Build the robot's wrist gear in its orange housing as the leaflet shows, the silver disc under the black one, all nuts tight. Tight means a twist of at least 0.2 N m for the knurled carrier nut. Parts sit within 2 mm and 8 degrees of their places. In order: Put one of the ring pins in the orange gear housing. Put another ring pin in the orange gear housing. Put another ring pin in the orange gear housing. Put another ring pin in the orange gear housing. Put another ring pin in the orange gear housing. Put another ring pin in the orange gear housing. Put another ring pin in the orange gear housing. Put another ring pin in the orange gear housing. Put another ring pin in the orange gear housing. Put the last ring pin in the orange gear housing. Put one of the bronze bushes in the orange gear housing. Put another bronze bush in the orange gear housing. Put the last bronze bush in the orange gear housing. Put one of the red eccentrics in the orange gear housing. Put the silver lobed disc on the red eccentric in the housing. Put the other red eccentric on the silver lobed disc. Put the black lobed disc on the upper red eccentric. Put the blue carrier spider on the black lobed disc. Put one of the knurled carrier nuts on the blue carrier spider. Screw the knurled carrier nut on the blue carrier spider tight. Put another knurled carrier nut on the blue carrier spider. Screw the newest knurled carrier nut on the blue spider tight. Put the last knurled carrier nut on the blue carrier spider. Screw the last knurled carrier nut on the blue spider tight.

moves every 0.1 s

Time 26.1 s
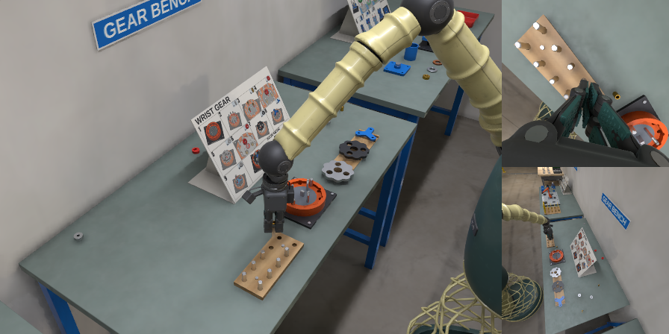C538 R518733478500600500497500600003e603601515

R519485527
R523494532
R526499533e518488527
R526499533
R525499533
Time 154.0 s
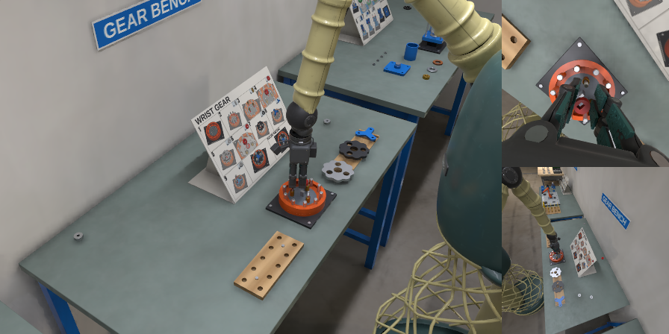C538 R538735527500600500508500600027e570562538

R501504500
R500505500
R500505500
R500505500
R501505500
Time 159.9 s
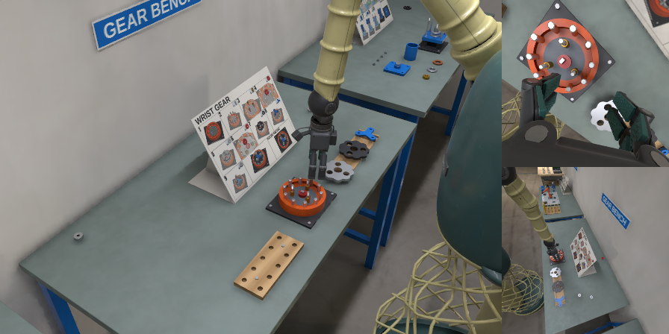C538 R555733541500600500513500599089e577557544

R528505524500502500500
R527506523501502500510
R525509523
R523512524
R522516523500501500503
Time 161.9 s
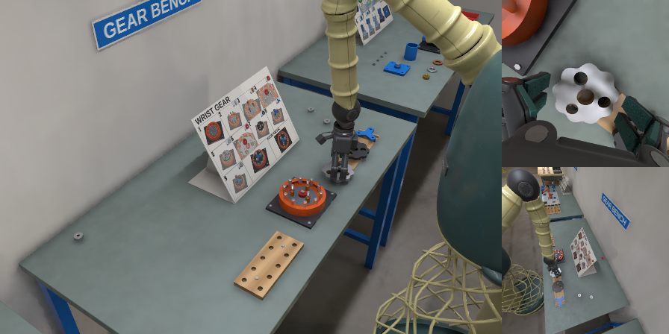C538 R576751560500600500516500599112e562575550

R501506500
R500506500
R500505500
R500503499
R500502499
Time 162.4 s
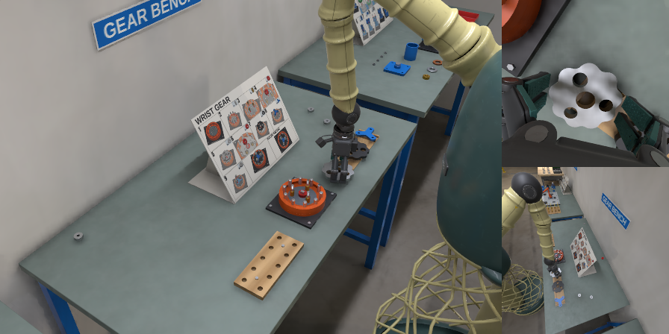C538 R576754560500600500516500599112e560578549

R500501500
hold
hold
R500500500500500500495
hold
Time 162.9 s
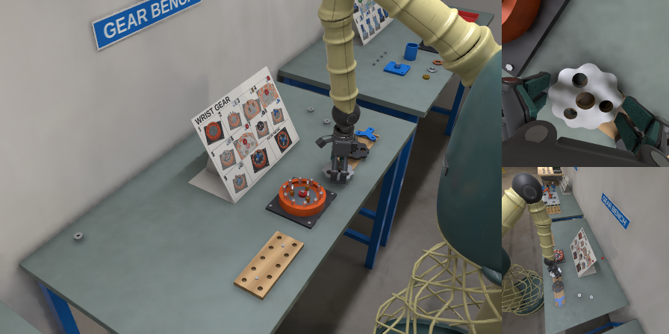C538 R576755560500600500516500599111e560578549

hold
R500499499500500500496
hold
hold
R500499500500500500494
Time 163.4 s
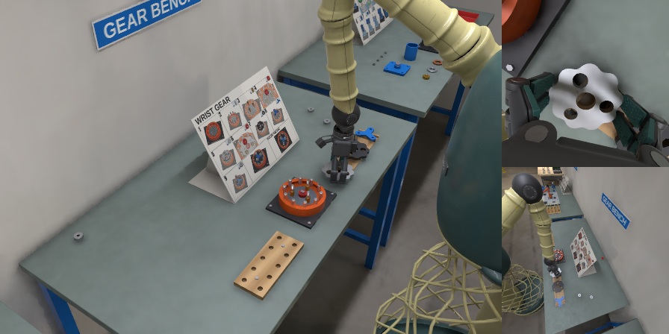C538 R576755560500600500516500599105e560578550

hold
hold
hold
R500496500
R500491499
R501483499
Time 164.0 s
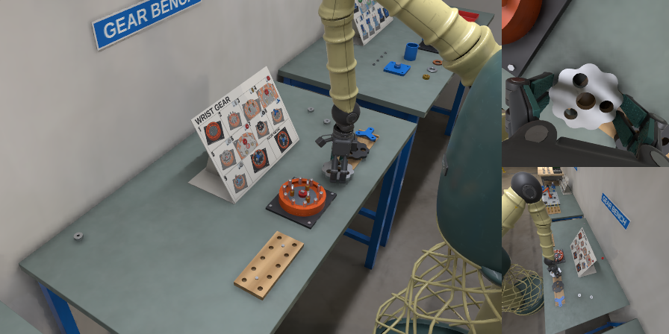C538 R576753560500600500516500599105e561577550

R501476499
R500470499
R499470499
R497472497
R494475493500502499500
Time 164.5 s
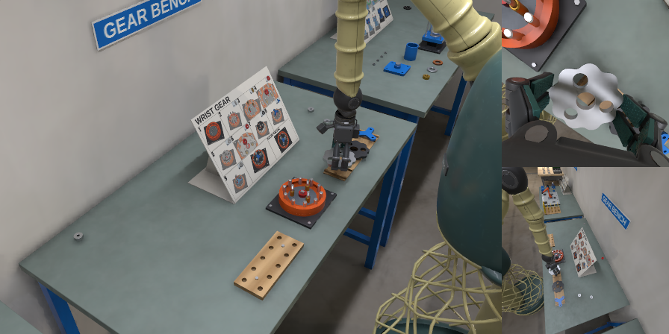C538 R575739560500600500516500599105e575561553

R489482488500505499500
R484489483500506500500
R481494481500506500500
R481497480500507500500
R482498480500507501500
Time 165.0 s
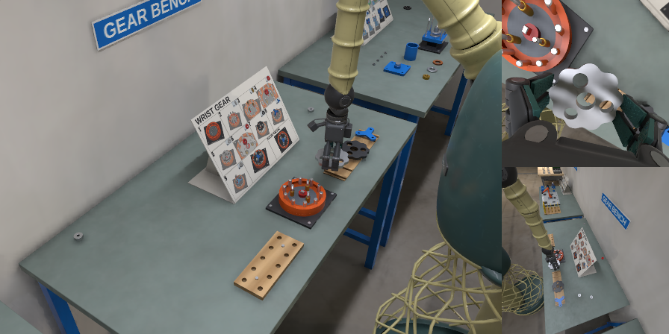C538 R567734551501600501527499596105e578557549

R482497480500507501500
R481497481500507500500
R481498481499507500500
R482498480499507500500
R482498480500507501500
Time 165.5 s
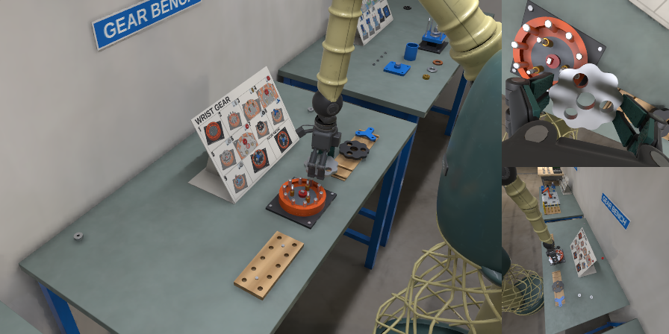C538 R556734541501600500540499592105e575557541

R482497480500507501500
R481497480500507500500
R481498481500507500500
R481500481500507500500
R484505483499506500500
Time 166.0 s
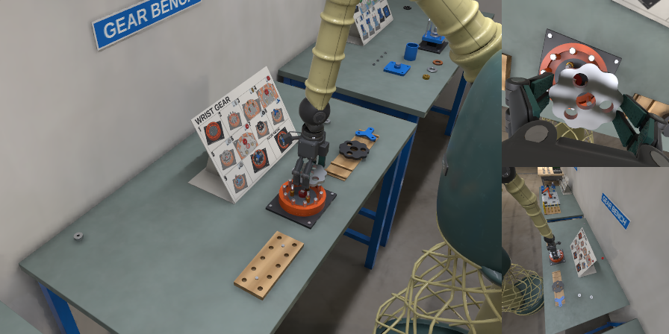C538 R546734530501600501552499585105e572559532

R488512486499505501500
R494515492
R498514498
R500510500500500500500
R501505500
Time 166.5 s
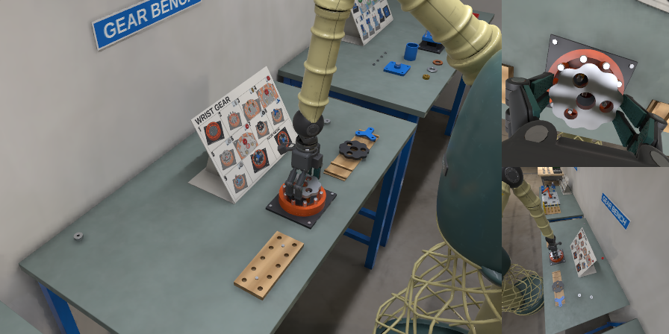C538 R542742526500600500556500583105e565566529

R501501500
hold
hold
hold
R501499500
R501500500
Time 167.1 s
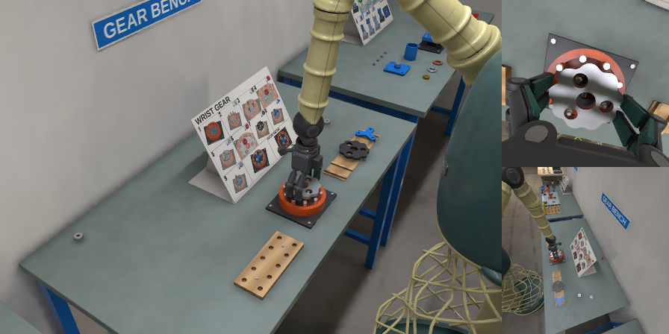C538 R543743526500600500556500583105e565566529

R501500500
R500500500
R500500499
R500501499
hold
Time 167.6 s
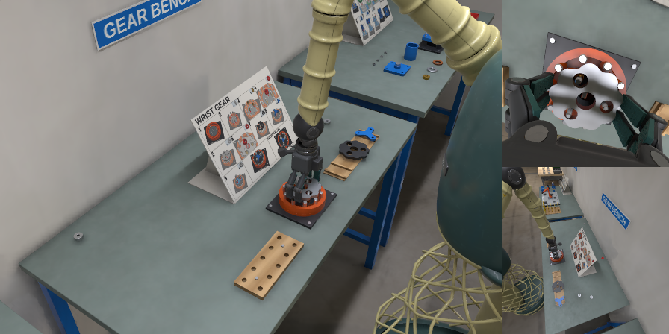C538 R543744526500600500556500583105e564567529

R500500500
R501498500
hold
hold
hold
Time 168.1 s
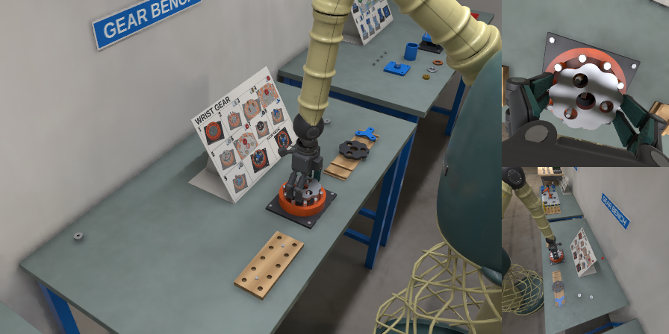C538 R543744526500600500556500583105e564567529

hold
hold
hold
hold
R500499500
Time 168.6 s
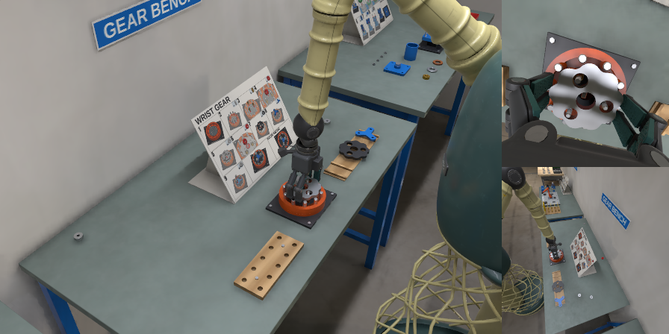C538 R543744526500600500556500583105e564567529

hold
R500500500
hold
R500501500
R500502500
R500498500
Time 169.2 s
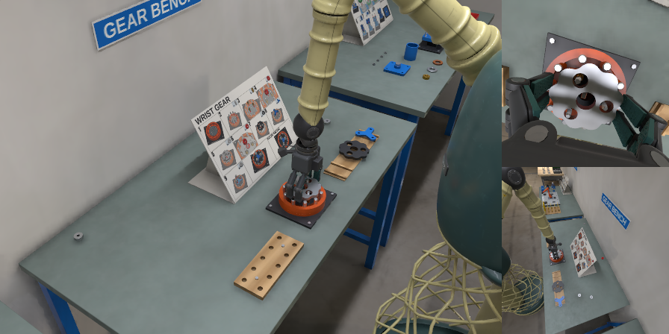C538 R543744526500600500556500583105e564568529

hold
hold
hold
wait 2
R500498499
hold
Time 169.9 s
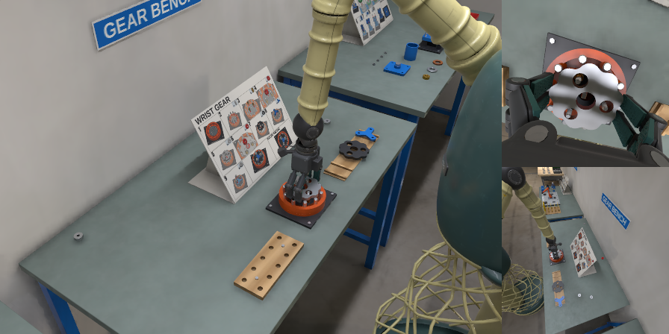C538 R543744526500600500556500583105e564567529

hold
hold
R500500500500500500514
hold
hold
hold
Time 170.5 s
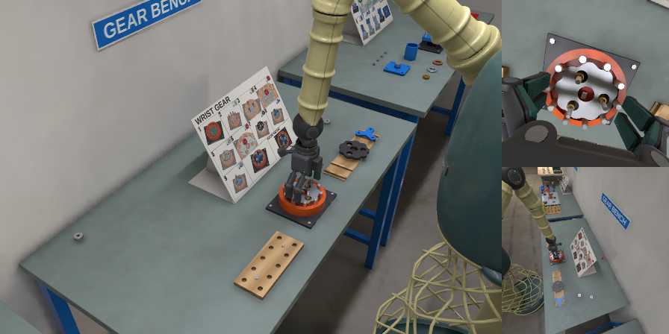C538 R543744526500600500556500583112e564567529

hold
hold
R500494499
R500486500500500500493
R500473500
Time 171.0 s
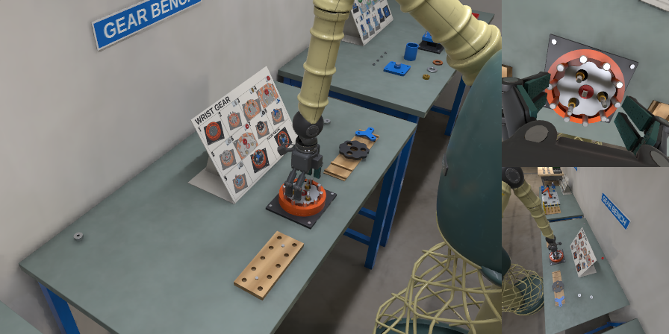C538 R542741526500600500556500583111e566565529

R499463501500500500488
R495458506
R491460511500501500495
R486464517500502499500
R483467522500502499496
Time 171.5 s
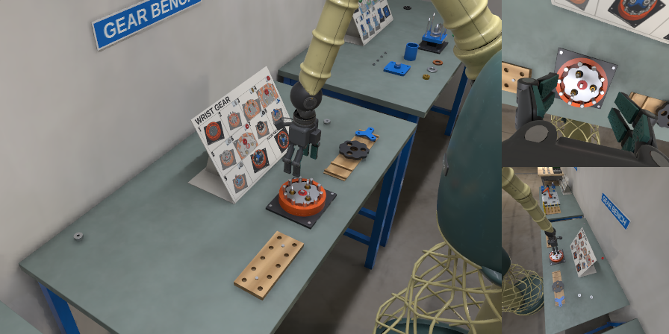C538 R539720531500600500557500582094e583550536

R481470525500503500500
R479471527500503500496
R479473526500502500500e516493522
R479473526501503500496
R479472527501503500500
